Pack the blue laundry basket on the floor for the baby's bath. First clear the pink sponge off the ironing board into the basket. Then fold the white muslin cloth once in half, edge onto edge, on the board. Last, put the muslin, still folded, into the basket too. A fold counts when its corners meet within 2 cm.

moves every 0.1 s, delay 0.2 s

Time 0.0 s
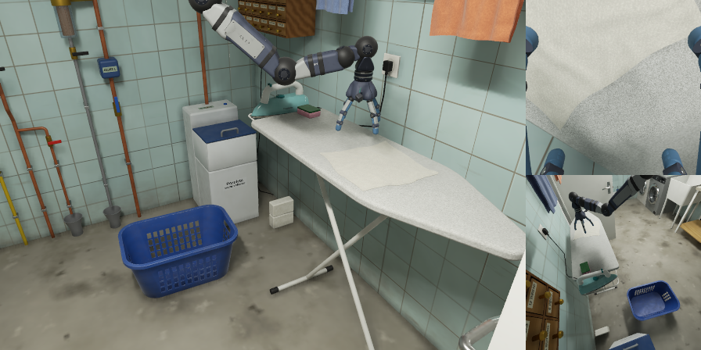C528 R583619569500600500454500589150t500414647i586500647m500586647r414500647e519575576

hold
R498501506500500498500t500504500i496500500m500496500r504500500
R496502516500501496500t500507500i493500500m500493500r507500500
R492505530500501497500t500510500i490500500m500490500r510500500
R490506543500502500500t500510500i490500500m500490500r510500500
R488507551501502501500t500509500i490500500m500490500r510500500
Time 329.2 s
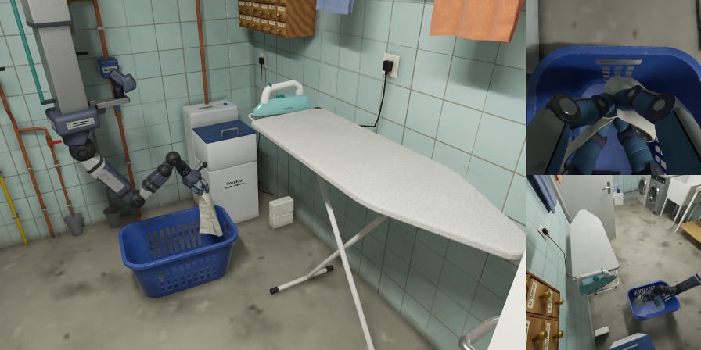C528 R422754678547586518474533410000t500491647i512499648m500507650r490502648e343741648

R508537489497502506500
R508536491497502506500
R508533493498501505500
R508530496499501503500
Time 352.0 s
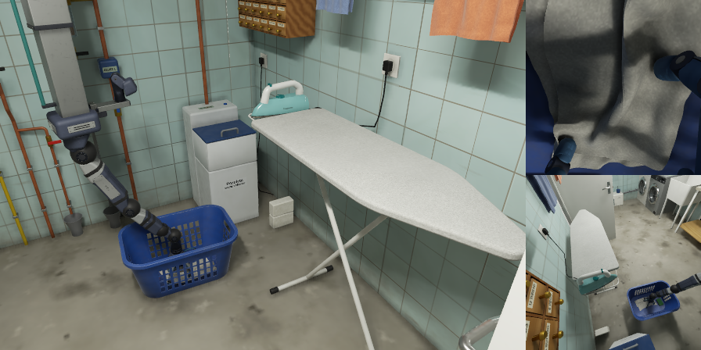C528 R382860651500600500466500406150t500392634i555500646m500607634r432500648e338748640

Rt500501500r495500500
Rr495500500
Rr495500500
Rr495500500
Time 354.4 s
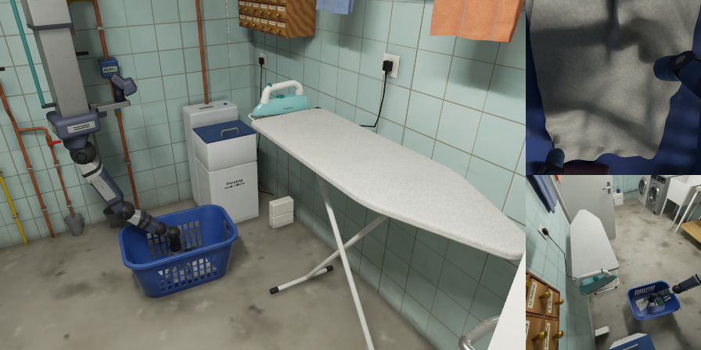C528 R381856651500600500466500406150t500393634i555500647m500607634r414500647e331751639

R516470514
R516469514
R516468514
R515470514
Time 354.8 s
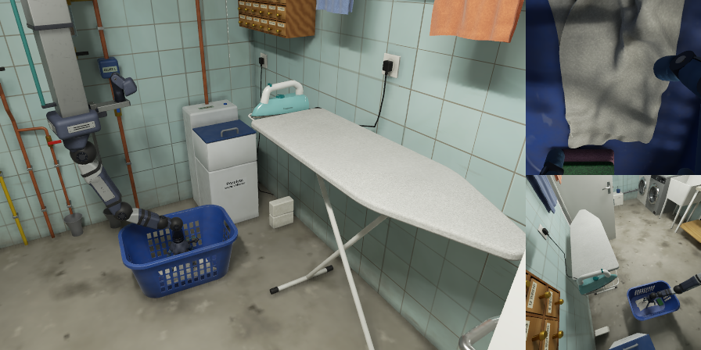C528 R387842657500600500466500406150t500393634i555500647m500607634r414500647e329752640

R509481509
hold
hold
R500501499
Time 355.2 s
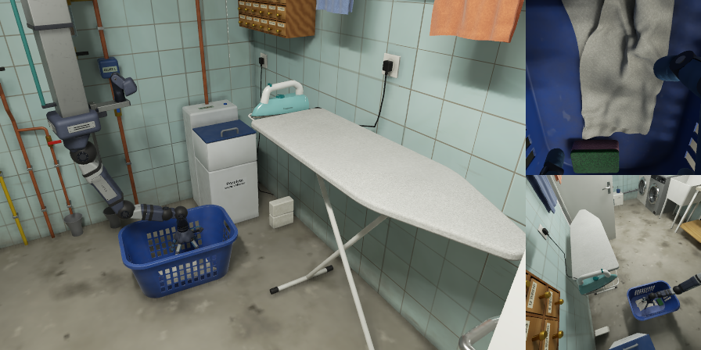C528 R392832661500600500466500406150t500393634i555500647m500607634r414500647e331751641

hold
R500500500
R498500499 B502499500
R496500498 B503499500
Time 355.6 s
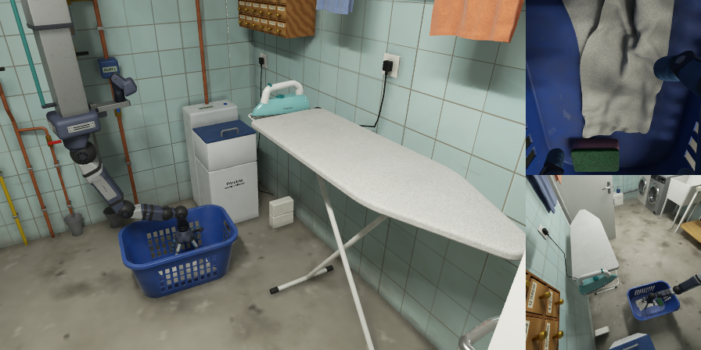C528 R392832661500600500466500406150t500393634i555500647m500607634r414500647e331751641

R497500498 B505499500
R496500498 B506499500
R493500497 B507499500
R492500496 B508499500
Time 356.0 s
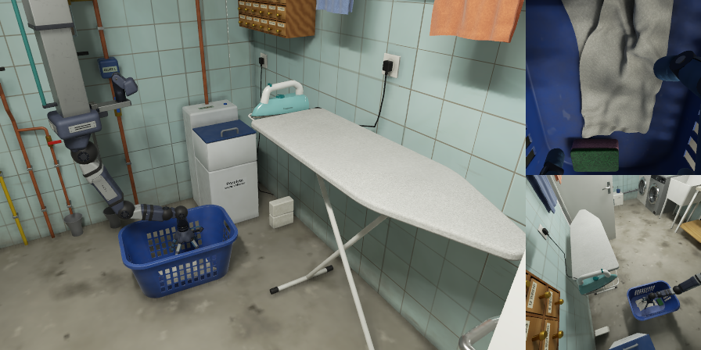C528 R392832661500600500466500406150t500393634i555500647m500607634r414500647e331752641

R491500495 B509498500
R491501495 B510498500
R491500495 B511498500
R489500494 B512498500
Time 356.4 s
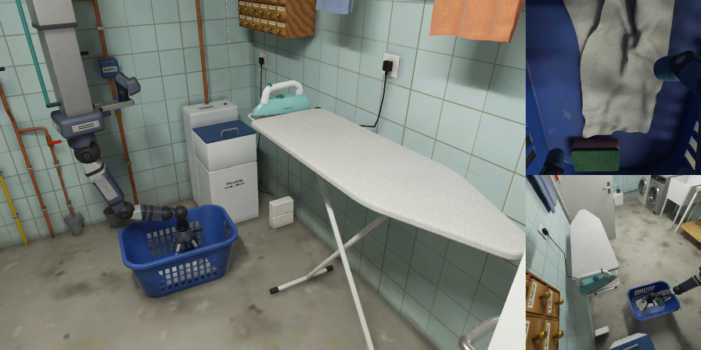C528 R392832661500600500466500406150t500393634i555500647m500607634r414500647e330753641

R488500494 B513497499
R488500493 B514497499
R488500493 B514497500
R486501494 B515497500
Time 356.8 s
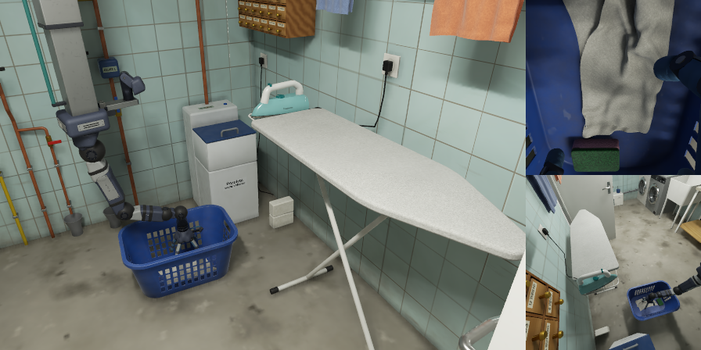C528 R392832661500600500466500406150t500393634i555500647m500607634r414500647e330754642

R485501493 B515497500
R486500492 B516497500
R486500492 B516497500
R485500493 B517497500
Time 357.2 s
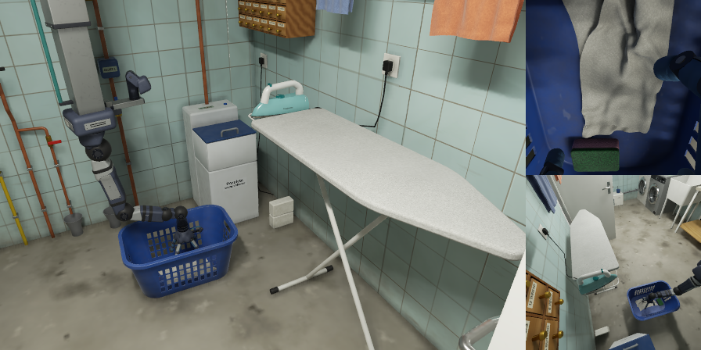C528 R392832661500600500466500406150t500393634i555500647m500607634r414500647e329755643

R484500492 B517497500
R484500492 B517496500
R485500492 B517496499
R485500492 B517497499
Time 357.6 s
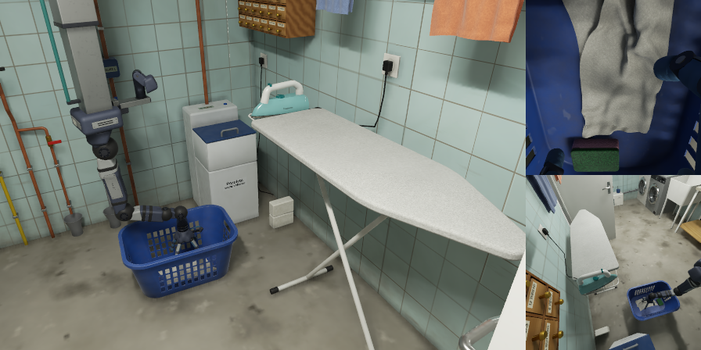C528 R392832661500600500466500406150t500393634i555500647m500607634r414500647e328756644

R485500492 B517497500
R484500493 B516497500
R485500492 B516497500
R486501492 B515497500
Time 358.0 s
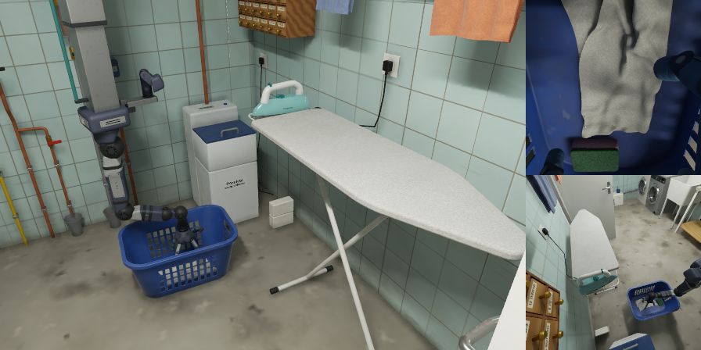C528 R392832661500600500466500406150t500393634i555500647m500607634r414500647e328756646

R487501494 B515497500
R488500494 B514497500
R488500494 B513497500
R488500494 B512497500
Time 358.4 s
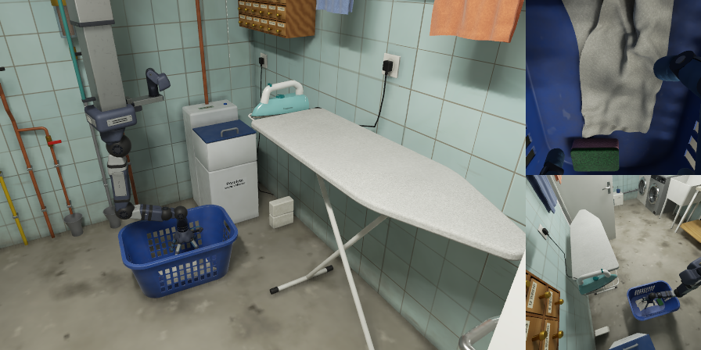C528 R392832661500600500466500406150t500393634i555500647m500607634r414500647e328755648

R489500494 B512498499
R491500495 B511498499
R492500496 B510498500
R492500496 B508498500
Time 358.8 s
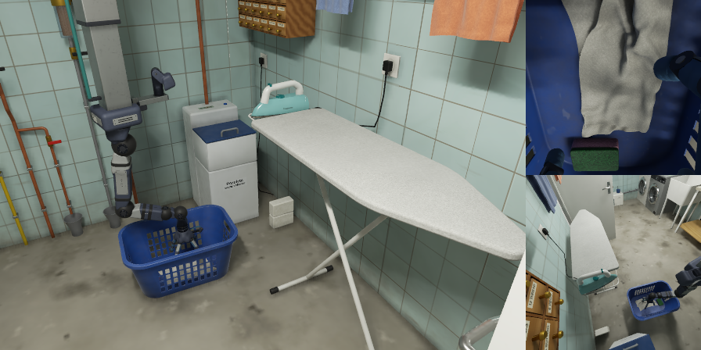C528 R392832660500600500466500406150t500393634i555500647m500607634r414500647e328754650

R493500496 B507499500
R493500497 B506499500
R495500498 B505499500
R497500498 B504499500
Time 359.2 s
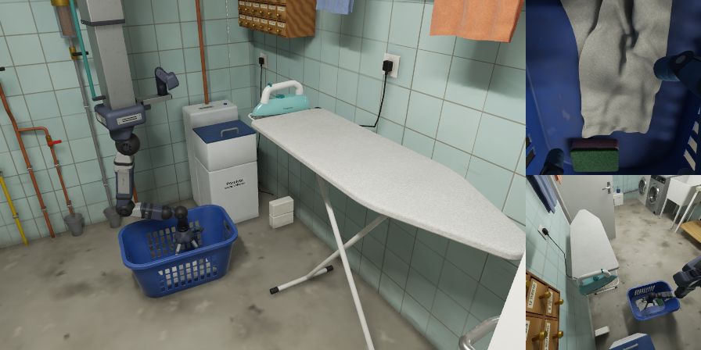C528 R392832660500600500466500406150t500393634i555500647m500607634r414500647e328754651

hold
B501500500
R499500500
hold
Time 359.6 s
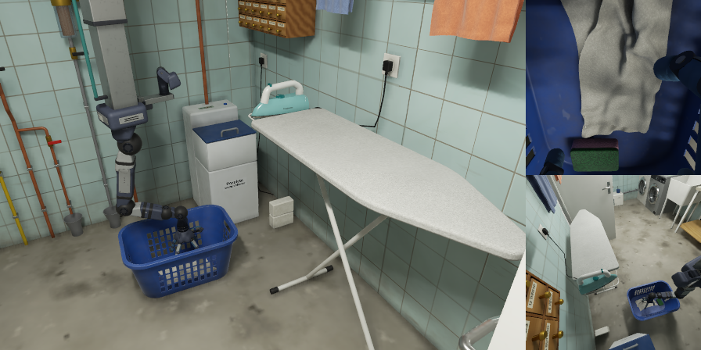C528 R392832661500600500466500406150t500393634i555500647m500607634r414500647e328753651

hold
Rt500509506i508500500r500500499
Rt500521512
Rt500516510
Rt500511505r503500500
